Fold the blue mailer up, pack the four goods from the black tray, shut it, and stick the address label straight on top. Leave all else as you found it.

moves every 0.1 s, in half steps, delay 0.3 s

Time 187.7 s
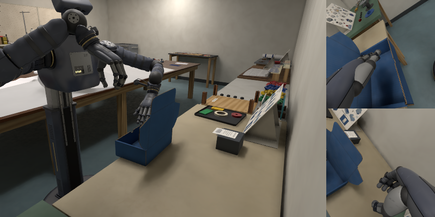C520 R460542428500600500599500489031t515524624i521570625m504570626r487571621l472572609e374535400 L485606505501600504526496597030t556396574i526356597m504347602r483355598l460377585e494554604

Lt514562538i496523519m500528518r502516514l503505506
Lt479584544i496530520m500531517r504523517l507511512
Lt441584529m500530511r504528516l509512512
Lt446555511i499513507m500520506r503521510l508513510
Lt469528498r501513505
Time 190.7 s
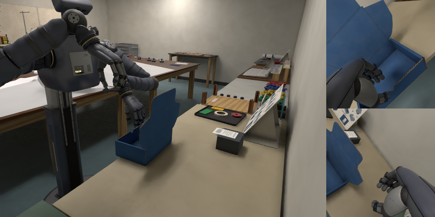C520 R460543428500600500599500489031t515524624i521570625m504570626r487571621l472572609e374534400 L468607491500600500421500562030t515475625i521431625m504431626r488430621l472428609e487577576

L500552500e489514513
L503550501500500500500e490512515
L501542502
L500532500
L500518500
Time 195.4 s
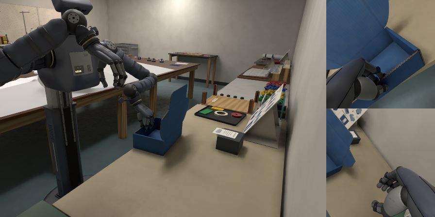C520 R460543428500600500599500489031t515524624i521570625m504570626r487571621l472572609e373534400 L485622512501600500413501548000t519459625i527447625m504448625r487449622l473450609e485572603

L546498556
L544500557m501507496r501505498l499499500e490452557
L545500559
L546500556
L546500556
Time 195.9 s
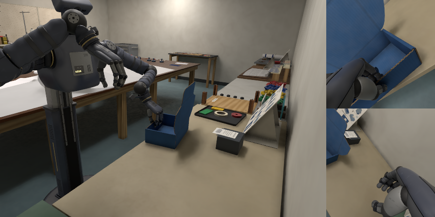C520 R460543428500600500599500489031t515524624i521570625m504570626r487571621l472572609e373534400 L496622525501600500413501549000t517458624i522445625m503447625r487449621l475450608e483564616

L545500555
L545500555500500500500
L542500554
L542498554t498468482
L540498551500502500500
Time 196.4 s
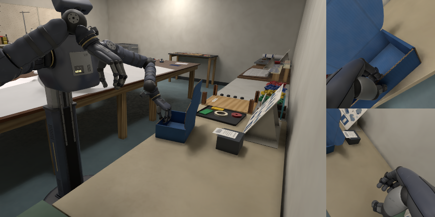C520 R460543428500600500599500489031t515524624i521570625m504570626r487571621l472572609e373534400 L508622540501600500413501549000t517458624i521445625m504447625r488450621l473449608e479552629

L538500547
L537500545
L536500544
L533498543
L530498538
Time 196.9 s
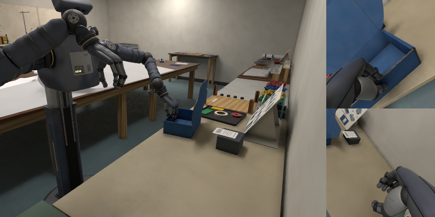C520 R460543428500600500599500489031t515524624i521570625m504570626r487571621l472572609e373534400 L519622554501600500414501551000t517458624i521445625m504447625r488450621l473449608e475544637

L529500536t497468483r501506497
L526500531
L521500527
L512500516
hold
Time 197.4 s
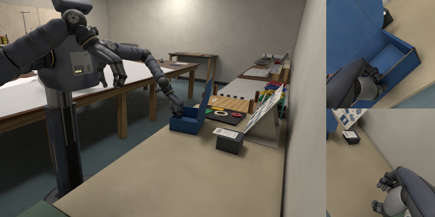C520 R460543428500600500599500489031t515524624i521570625m504570626r487571621l472572609e373534400 L528622564501600500414501551000t516458624i521445625m504447625r487450621l473449608e472539640

hold
hold
L500500500500506500500
L499500503500512500500
L501500506500514500500
L501498506500516500500t496468483
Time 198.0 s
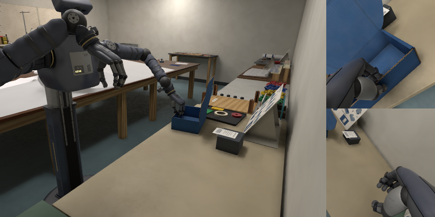C520 R460543428500600500599500489031t515524624i521570625m504570626r487571621l472572609e373534400 L530622567501600500414501551000t516458624i521445625m504447625r487450621l473449608e471538641

L503498505500516500500
L503500505500514500500
hold
hold
L500498500
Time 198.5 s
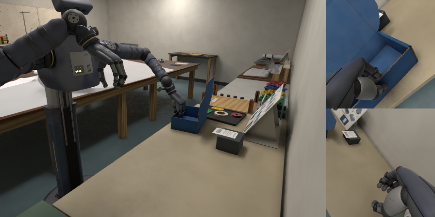C520 R460543428500600500599500489031t515524624i521570625m504570626r487571621l472572609e373534400 L531622568501600499421501561000t516458624i521445626m504448625r488452621l473449608e471537642

hold
Lt497476488i499516493m501504498r501502499
Lt498491497i499506498m500501499r500501500
Lt500501500i499499500m500499500r500499500l500499500
Lt499502500i499498500m500498500r500498500l500498500
Lt499503500i500497500m500497500r500496500l500496500
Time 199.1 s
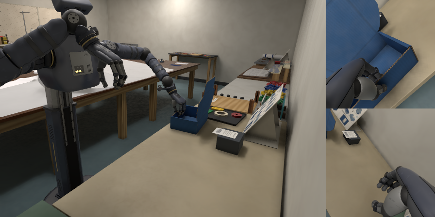C520 R460543428500600500599500489031t515524624i521570625m504570626r487571621l472572609e373534400 L531622568501600499423501564000t517458624i522444626m504448625r488451621l473449608e471536642

Lt499503500i500496500m500496500r500496500l500495500
Lt499513499i500489499m500488500r500486500l498487501
Lt499514500i500489500m500487501l499488501
Lt499510500i500493500r500490500l500490501
Lm500496500r500493501l501492500
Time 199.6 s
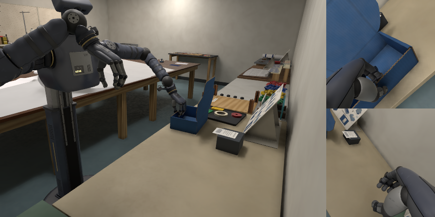C520 R460543428500600500599500489031t515524624i521570625m504570626r487571621l472572609e373534400 L531622568501600499423501564007t516463625i521440626m504443625r488446621l473444608e471536642

hold
Ll500497500
hold
hold
L500496500
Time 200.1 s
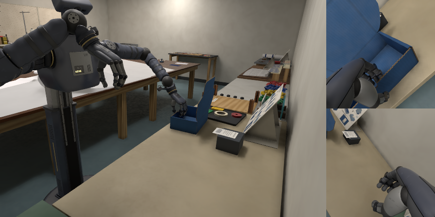C520 R460543428500600500599500489031t515524624i521570625m504570626r487571621l472572609e373534400 L531622568501600499423501564029t515475625i521431625m504431625r488431622l473428609e471536642

L500478500
L498456501
L495434503
L493424504
L494450501
L497482499
hold
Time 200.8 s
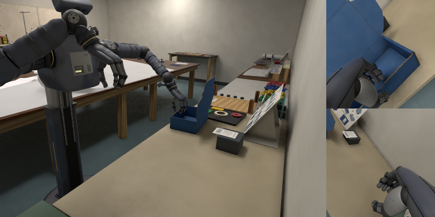C520 R460543428500600500599500489031t515524624i521570625m504570626r487571621l472572609e373534400 L531611569501600499423502564029t515475625i521431625m504431625r488431622l473428609e467531645

hold
hold
hold
E508497
E532488
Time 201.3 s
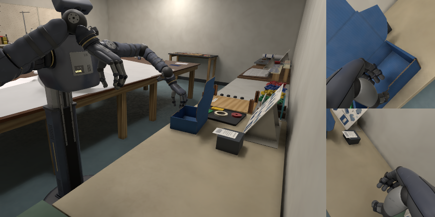C520 R460543428500600500599500489031t515524624i521570625m504570626r487571621l472572609e373534400 L530607569501600499423501564029t515475625i521431625m504431625r488431622l473428609e467530645

E565476
E597464
E617457
E620456
E605462
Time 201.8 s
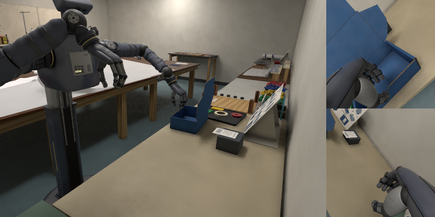C520 R460543428500600500599500489031t515524624i521570625m504570626r487571621l472572609e373534400 L530607569501600499423501564029t515475625i521431625m504431625r488431622l473428609e467530645

E573474
hold
hold
hold
hold
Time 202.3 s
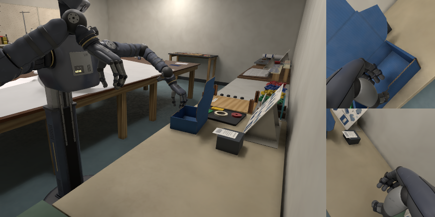C520 R460543428500600500599500489031t515524624i521570625m504570626r487571621l472572609e373534400 L530607569501600499423501564029t515475625i521431625m504431625r488431622l473428609e467530645

hold
hold
L498494502
L489468506
L476438506500502500500
L456428487500506500500
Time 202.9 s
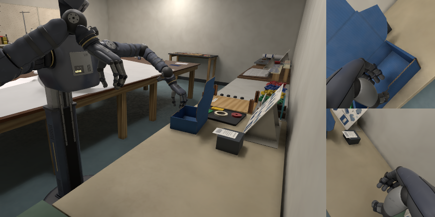C520 R460543428500600500599500489031t515524624i521570625m504570626r487571621l472572609e373534400 L530607569501600499423501564029t515475625i521431625m504431625r488431622l473428609e467530646

L438434463500508500500
L430452439502510502500
L432468421502514502500
L436480412500516502500
L438486410500516502500
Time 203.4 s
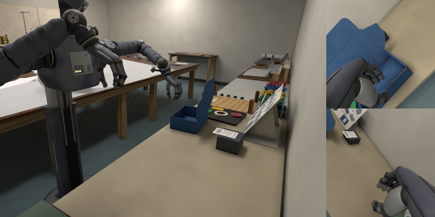C520 R460542428500600500599500489031t515524624i521570625m504570626r487571621l472572609e373534400 L517591563501600500427501568029t515475625i521431625m504431625r488431622l473428609e462524649

L438490410502516500500
L442492411502514500500e564548445
L454496424500512502500
L466498442500510502500
L479500469
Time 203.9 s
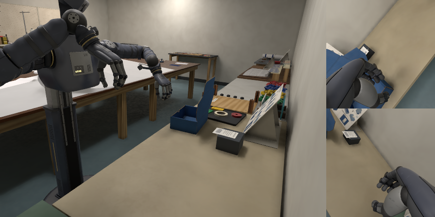C520 R460542428500600500599500489031t515524624i521570625m504570626r487571621l472572609e373534400 L500587539500600501437500578029t515475625i521431625m504431625r488431622l473428609e475536638

hold
hold
hold
hold
hold
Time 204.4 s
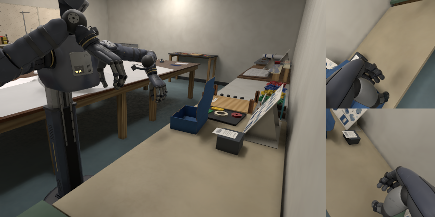C520 R460543428500600500599500489031t515524624i521570625m504570626r487571621l472572609e373534400 L495587531499600500440499580029t515475625i521431625m504431625r488431622l473428609e481540632

hold
L500502500
hold
hold
hold
B500500502
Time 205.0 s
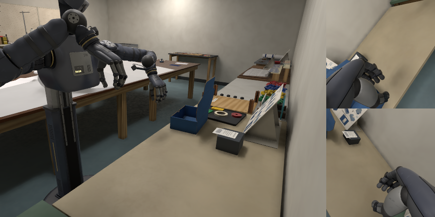C520 R460542428500600500599500489031t515524624i521570625m504570626r487571621l472572609e373534400 L495587531499600500440499580029t515475625i521431625m504431625r488431622l473428609e481540632

B500500508
B500500517
B500500526
R502500502 L502500502 B500500534
R503500503 B500500542
B500500550
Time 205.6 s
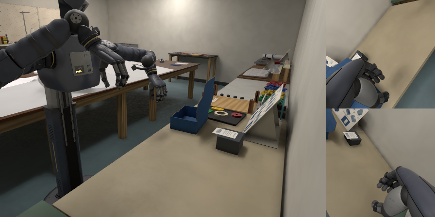C520 R464543431500600500600500492031t515524624i521570625m504570626r487571621l472572609e380534400 L495587535499600501438499578029t515475625i521431625m504431625r488431622l473428609e477540637

L499500502 B500500556
R499498502 B500500562
B500500568
L499498502 B500500573
R501500503 B500500577
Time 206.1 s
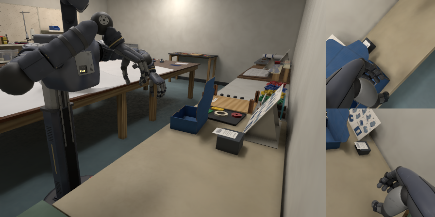C520 R482543448500600500600500510031t515524624i521570625m504570626r487571621l472572609e406534404 L494587557499600500425499566029t515475625i521431625m504431625r488431622l473428609e456540654

L499500502 B500500580
B500500582
B500500583
B500500583
B500500582
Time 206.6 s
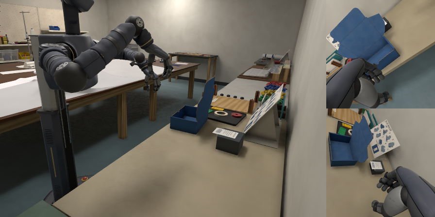C520 R501543478500600500594500535031t515524624i521570625m504570626r487571621l472572609e436534414 L486587586499600500411499545029t515475625i521431625m504431625r488431622l473428609e427540670

B500500580
B500500578
B500500575
B500500570
B500500565
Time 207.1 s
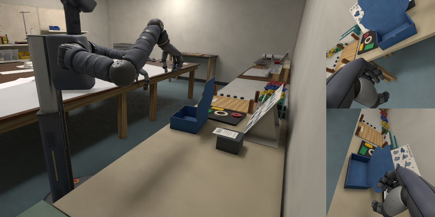C520 R514543520500600500579500561031t515524624i521570625m504570626r487571621l472572609e471534439 L466587618499600500401499516029t515475625i521431625m504431625r488431622l473428609e385540679

R499500498 B500500559
B500500552
B500500545
R501500496 L502498499 B500500537
B500500529
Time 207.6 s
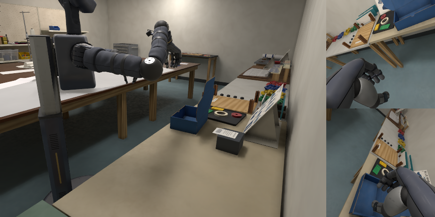C520 R514543556500600500561500580031t515524624i521570625m504570626r487571621l472572609e494534467 L443587638499600499401499490029t515475625i521431625m504431625r488431622l473428609e349540677

L501500498 B500500520
L501500498 B500500512
R502500498 L502500498 B501500504
B507500500
B515500499
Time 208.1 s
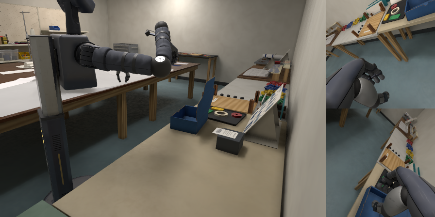C520 R510543573500600500549500587031t515524624i521570625m504570626r487571621l472572609e502534483 L429587646499600499403499477029t515475625i521431625m504431625r488431622l473428609e330540672

B524500499
B532500500
B540500500
B547500500
B553500500
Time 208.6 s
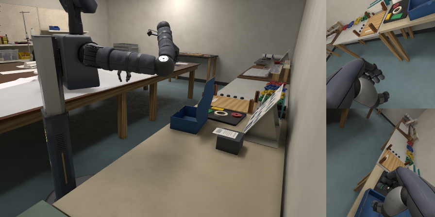C520 R516542578500600500549500587031t515524624i521570625m504570626r487571621l472572609e510535488 L435587650500600500403500477029t515475625i521431625m504431625r488431622l473428609e338540678

B559500500
B564500500
B567500500
B569500501
B571500501
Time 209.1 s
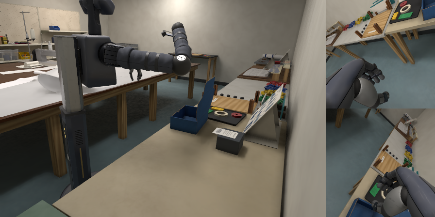C520 R539542594500600500549500587031t515524624i521570625m504570626r487571621l472572609e534535506 L458587666500600500403499477029t515475625i521431625m504431625r488431622l473428609e362540695

B571500500
B570500500
B567500500
B564500501
B559500500
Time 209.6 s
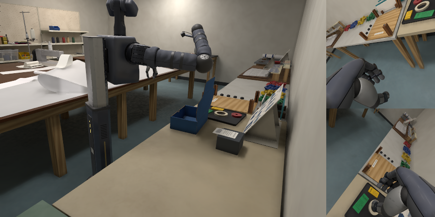C520 R570543616500600500549500587031t515524624i521570625m504570626r487571621l472572609e565535528 L488587689499600499403499476029t515475625i521431625m504431625r488431622l473428609e393540717

B554500500
B548500500
B541500501
B533500500
B525500500
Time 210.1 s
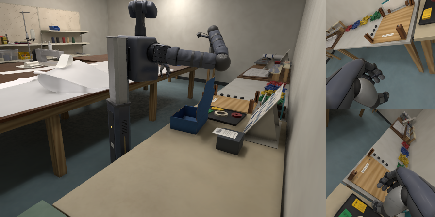C520 R597543635500600500549500587031t515524624i521570625m504570626r487571621l472572609e590534546 L515587708499600499403499476029t515475625i521431625m504431625r488431622l473428609e418540735

B517500500
hold
B501500497
B500500490
B500500480
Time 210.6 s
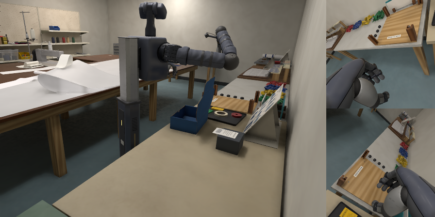C520 R608543644500600500549500587031t515524624i521570625m504570626r487571621l472572609e600534553 L526587716499600499403499476029t515475625i521431625m504431625r488431622l473428609e427540742

L504500499 B500500471
R504502499 B500500463
R501500496 B500500455
B500500448
L499500498 B500500441
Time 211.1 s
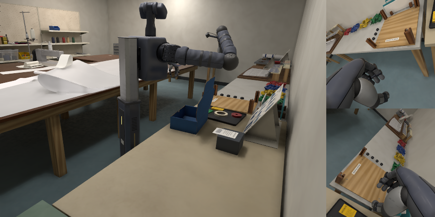C520 R609542637500600500553500585031t515524624i521570625m504570626r487571621l472572609e597534547 L531587713499600499402499481029t515475625i521431625m504431625r488431622l473428609e435540744

L502500499 B500500435
B500500430
R501500497 B500500426
B500500422
B500500419
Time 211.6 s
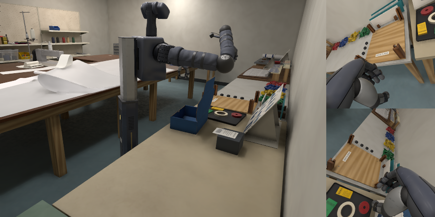C520 R612542605500600500571500570031t515524624i521570625m504570626r487571621l472572609e577534517 L554587697499600500400499504029t515475625i521431625m504431625r488431622l473428609e471540749

L499500498 B500500418
B500500417
B500500417
B500500418
B500500421
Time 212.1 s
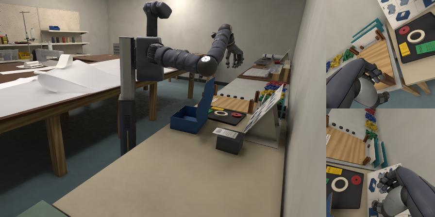C520 R606542568500600500587500549031t515524624i521570625m504570626r487571621l472572609e552534495 L575587672499600500405499530029t515475625i521431625m504431625r488431622l473428609e504540746

B500500424
B500500427
B500500432
B500500438
B500500445
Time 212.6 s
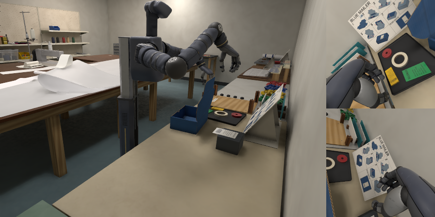C520 R586543527500600500598500518031t515524624i521570625m504570626r487571621l472572609e507535474 L590587636499600500420499560029t515475625i521431625m504431625r488431622l473428609e550540726

B500500452
R501500503 B500500460
B500500468
L501500502 B500500476
B500500484
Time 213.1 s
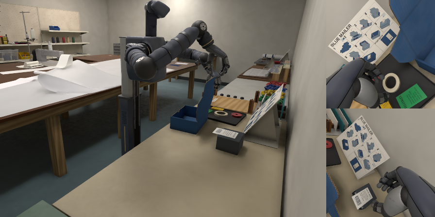C520 R566542505500600500600500497031t515524624i521570625m504570626r487571621l472572609e480535470 L593587610499600500434499575029t515475625i521431625m504431625r488431622l473428609e572540708

R502500502 L499500504
hold
hold
hold
hold
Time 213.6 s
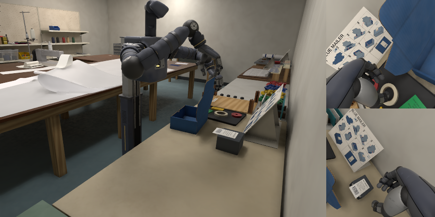C520 R559543499500600500600500490031t515524624i521570625m504570626r487571621l472572609e473535470 L593587603499600501439499579029t515475625i521431625m504431625r488431622l473428609e577540703

hold
E493506
E471526
E442552
E420571
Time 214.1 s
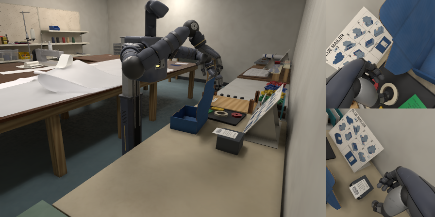C520 R560543499500600500600500490031t515524624i521570625m504570626r487571621l472572609e473535470 L593587603499600500439499579029t515475625i521431625m504431625r488431622l473428609e577540704

E420572
E442552
hold
hold
hold
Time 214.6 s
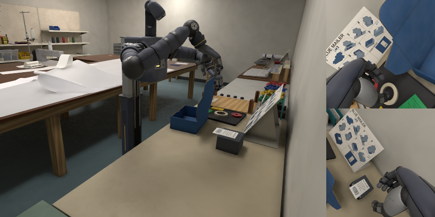C520 R560543499500600500600500491031t515524624i521570625m504570626r487571621l472572609e473535470 L593587603499600500439499579029t515475625i521431625m504431625r488431622l473428609e577540704

hold
hold
hold
L518508519500512500500t500502500i500498500m500498500r500497500l500498500
L533520535500524500500t500504500i500496500m500496500r500495500l500496500
L539534534500532500500
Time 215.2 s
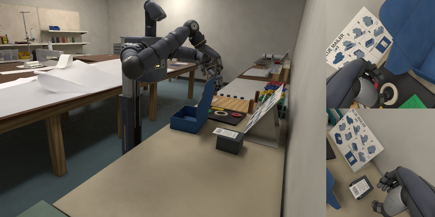C520 R560543499500600500600500490031t515524624i521570625m504570626r487571621l472572609e473535470 L593587603499600500439499579029t515475625i521431625m504431625r488431622l473428609e577540704

L536544520498536500500
L529558493498538500500
L520570466500538498500
L514566457500538498500
L513556463500538498500
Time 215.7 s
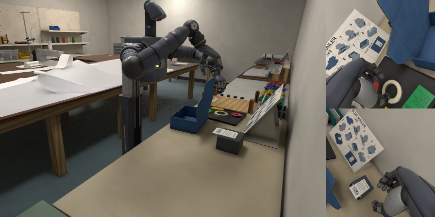C520 R559542500500600500600500490031t515524624i521570625m504570626r487571621l472572609e473535470 L601595609499600500461499592037t515479625i521427626m504427625r488426622l472425609e573539707

L516538475500538498500
L517524483500538500500
L518516487500538500500
L518516487500538498500
L516528489500534498500
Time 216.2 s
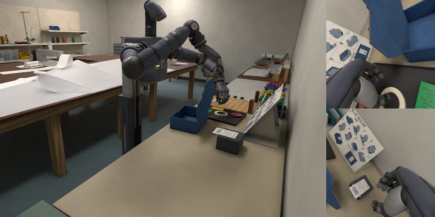C520 R560543499500600500600500490031t515524624i521570625m504570626r487571621l472572609e473535470 L605610600500600500496500600037t515479625i521427626m504427625r488426622l472425609e581549696

L513542492500526500500
L508546497500516500500
L504538499
L500522502
L498508502
